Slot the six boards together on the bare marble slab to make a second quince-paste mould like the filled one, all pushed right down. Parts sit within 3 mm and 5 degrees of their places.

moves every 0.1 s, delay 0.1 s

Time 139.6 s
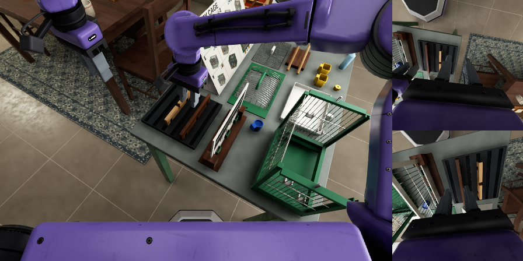C560 R493617336500600500415501552030e560534294 L439586335500600500416500554030e400516262 E500560

R498549501e491523512
R499538500
R500525501
R500515500
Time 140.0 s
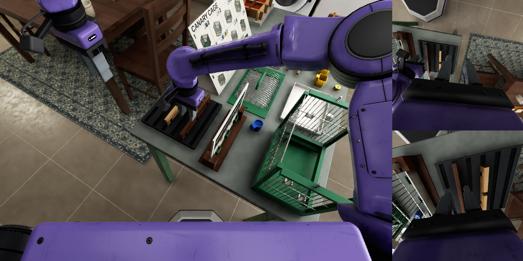C560 R492636336500600500415500552030e557543299 L439586335500600500416500554030e400516262 E500560

R500507500500500500500
R500504499
hold
hold
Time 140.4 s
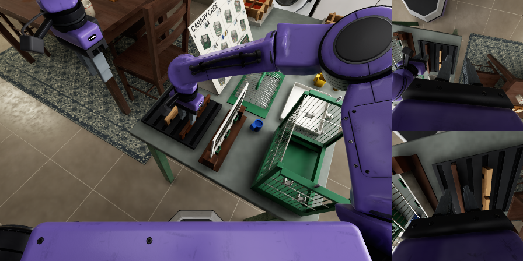C560 R492640336500600500415500552030e556545300 L439586335500600500416500554030e400516262 E500560

hold
R502506503
R503513505
R504523506
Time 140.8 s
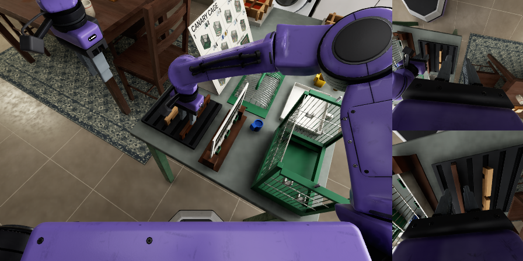C560 R492641337500600500415500552030e556545300 L439586335500600500416500554030e400516263 E500560

R503528504e497517506
R502528502e497518506
R500522500
R500513500
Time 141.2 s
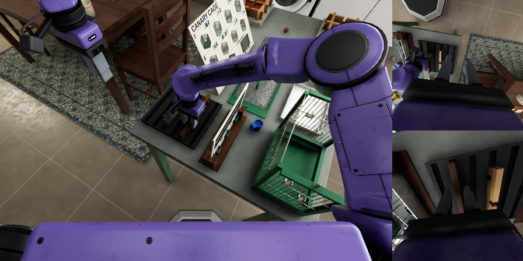C560 R493651338500600499415500552030e554551302 L439586335500600500416500554030e400516262 E500560

hold
hold
R500500500500500500470
hold
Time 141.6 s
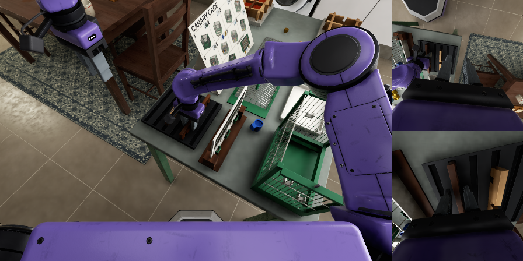C560 R493653338500600500415500552028e554553303 L439586335500600500416500554030e400516262 E500560

hold
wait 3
R500493500
R500485500
R500474500
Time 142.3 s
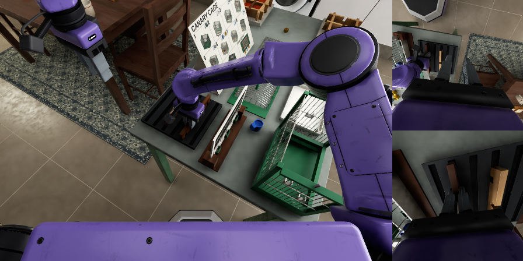C560 R493653338500600500415500552011e554552303 L439586335500600500416500554030e400516262 E500560

R500465500e508482494
R500455500e510477492
R500447500e511475490
R500442500e510473488
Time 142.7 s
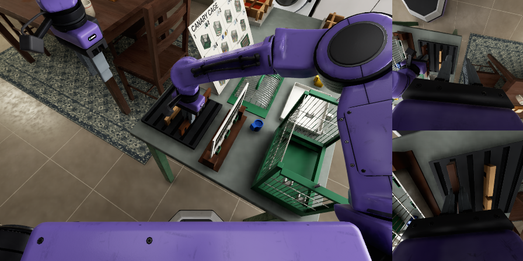C560 R493641338500600500415500552011e556546300 L439586335500600500416500554030e400516262 E500560

R500440500e509473486
R500439499e507475486
R500438500e506476485
R502438500e505477485
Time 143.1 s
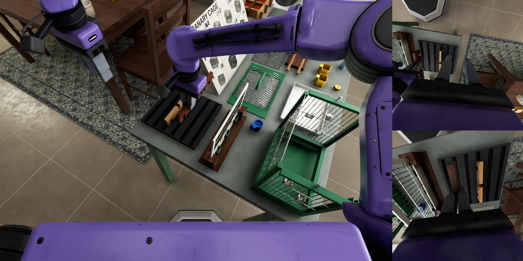C560 R493620338500600500415500552011e560536296 L439586335500600500416500554030e400516262 E500560

R505439499e506478484 L501500500
R513442496e513479483 L504504502
R524447494 L509509505
R537457491500502500500 L518518509
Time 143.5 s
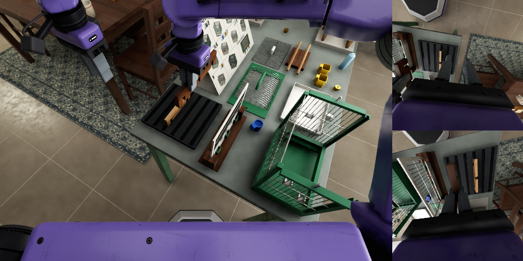C560 R495598338500600500415500552011e563528290 L439587335500600500416500554030e400516263 E500560

R548469488500503500500 L527526513
R555481485500504500500e547490477 L534533517
R559489484499504499500e550496476 L537537519501499500500
R560494484499503499500e550501475 L538539520
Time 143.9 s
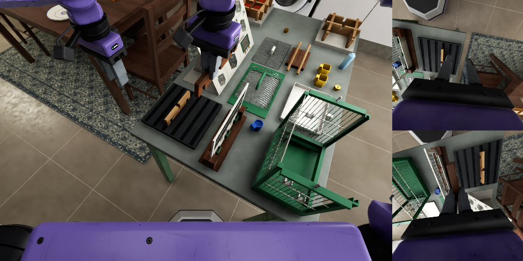C560 R510585333499600501416499555011e576522281 L448595339500600499416500554030e406517271 E500560

R560495484499503499500e548503473 L539540520
R559495484499503499500e547506471 L539539520
R559495484499504499500e545509470 L538540519501499499500
R556496485e541512470 L536542519
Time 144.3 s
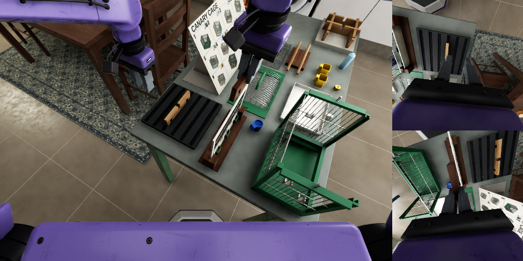C560 R531583327499600501419499558011e594523271 L462609346499600499415500553030e418522283 E500560

R552497486499503499500e536514472 L533544518
R540497489 L528546515
R527498492499502499500 L522547512
R514499496 L514542507
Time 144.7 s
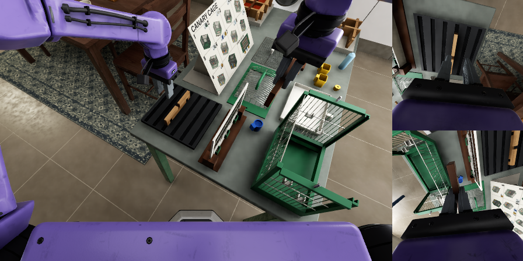C560 R550581322499600500421499561011e608527261 L474625353500600499415500552030e428531294 E500560

L507533504
L502522502
L500513501
L500507500
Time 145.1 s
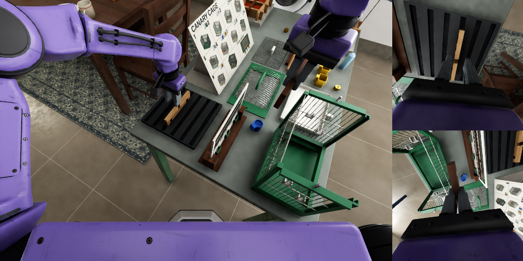C560 R553581321500600499421500562011e610528258 L478638354500600500415500552030e434538299 E500560

hold
L500502500
hold
hold
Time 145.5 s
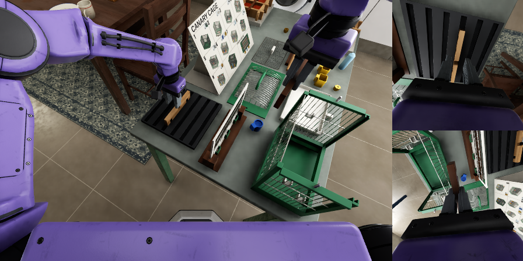C560 R553581321500600499421500562011e610528259 L478640355500600500415500552030e434539299 E500560

hold
L500506499
L500513499
L500523499e501514507
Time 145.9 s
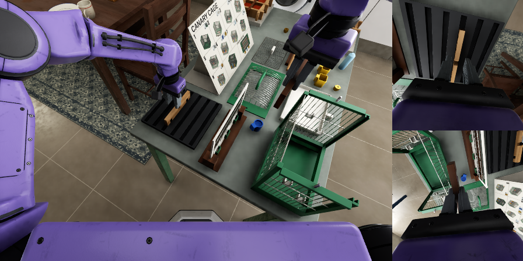C560 R553581321500600499421500562011e610528259 L478642355500600500415500552030e434540300 E500560

L500528501500499500500
L500528500
L500522500
L500512500
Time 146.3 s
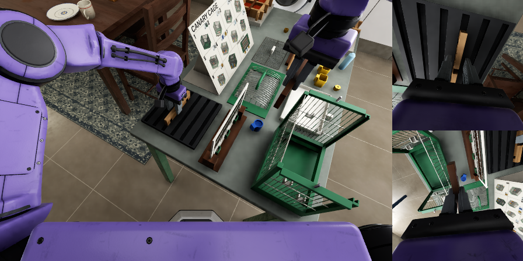C560 R553581321500600499421500562011e610528258 L478651355500600500414500552030e436545302 E500560

hold
hold
L500500499500500500470
hold
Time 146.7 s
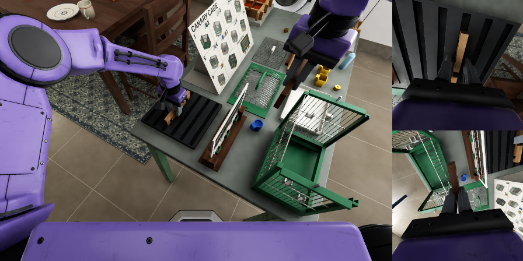C560 R553581321500600499421500562011e610528259 L478653355500600500414500552030e436547303 E500560

hold
hold
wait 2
L500492500
L500484500
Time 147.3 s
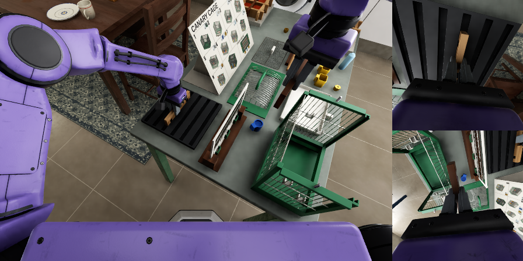C560 R553581321500600499421500562011e610528259 L478653354500600500414500552011e436547303 E500560

L500473500
R500499499501500500500 L500465499
L499453500
L498446499e489474485
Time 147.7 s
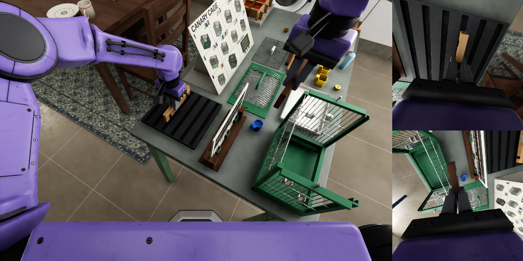C560 R553581321500600500421500562011e610528258 L478643354500600500414500552011e435542301 E500560

L493443497e485473483
L488446493499499500500e483473481
L480451490499492500500e482472477
L475456486499485500500e481472474
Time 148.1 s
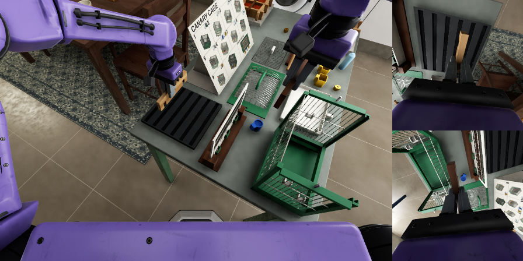C560 R553581321500600500421500562011e610529258 L475623353500600500414500551011e430532294 E500560

L468458483500481501500e479472470
L463457481500480501500
L460456479499480500500
L459456479499480500500
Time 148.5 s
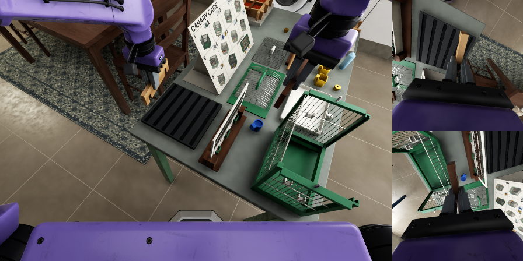C560 R553581321500600500421500562011e610528258 L463607347500600501405500530011e422521284 E500560

L459456479499480500500
L459457479499480500500
L461459480499481500500
L465462481499482501500e486489467
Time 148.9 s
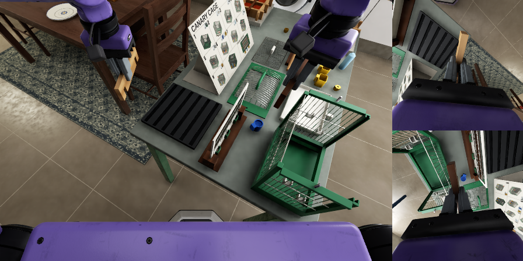C560 R553581321500600500421500562011e610528258 L449592340501600501400501505011e414513269 E500560

L473470486499486501500e490493475
L481480490499490501500e494495483
L489490495
hold
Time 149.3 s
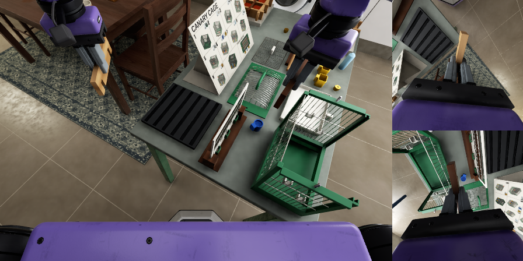C560 R553581321500600500421500562011e610529258 L439581335500600500401500489011e410510259 E500560

hold
hold
hold
B500500497
B499500492
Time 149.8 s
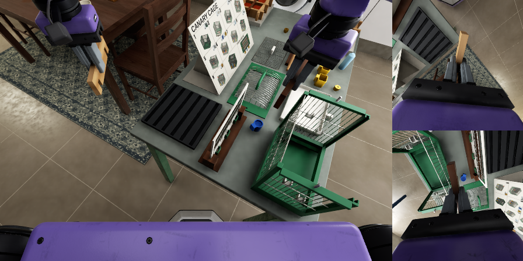C560 R553581321500600500421500562011e610529258 L439581335500600500401500488011e409510258 E500560

B498500485
B497500478
L502499500 B496500472
B496500467
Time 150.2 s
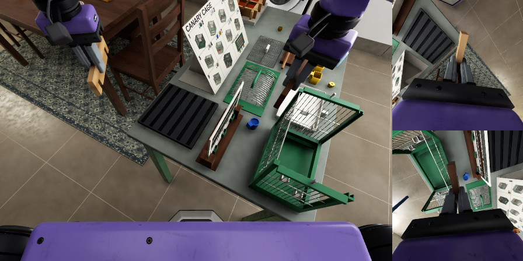C560 R554581321500600500421500562011e610528258 L439581335500600500401500488011e409510258 E500560

B495500461
B494500455
R501500499 B493500450
B493500445
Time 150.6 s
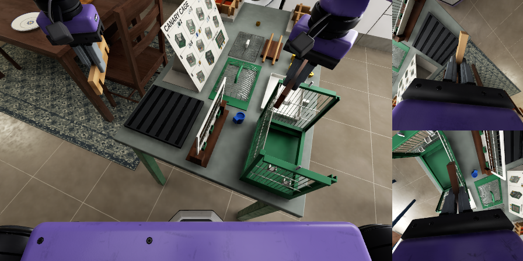C560 R553581321500600500421500562011e610528258 L439581335500600500401500488011e410510258 E500560

B492500440
B492501435
B491501431
L501500500 B490501427
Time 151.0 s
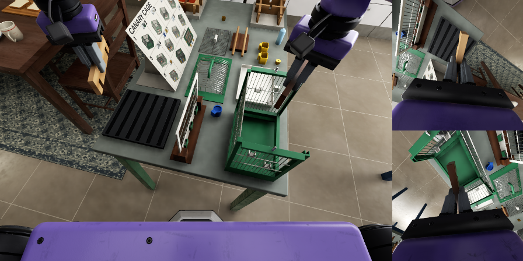C560 R554581320500600500421500562011e610529258 L439581335500600500401500488011e410510258 E500560

R501499499500501500500 B490501424
B490501420
B489501418
B489501415
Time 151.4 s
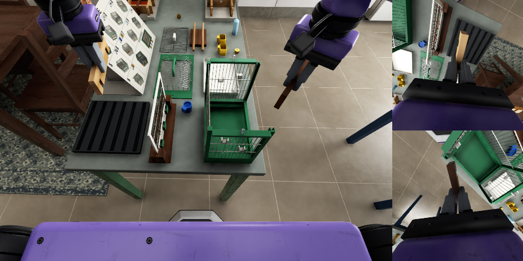C560 R554581320500600500422500562011e610529258 L439581335500600500401500488011e410510259 E500560

L500499499 B489501413
B488501411
B488501411
B488501410
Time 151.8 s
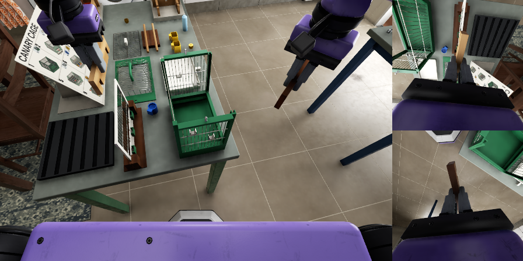C560 R554581320500600500422500562011e610529258 L439581335500600500401500488011e410510258 E500560

B488501409
B488501409
B489501410
B489501411
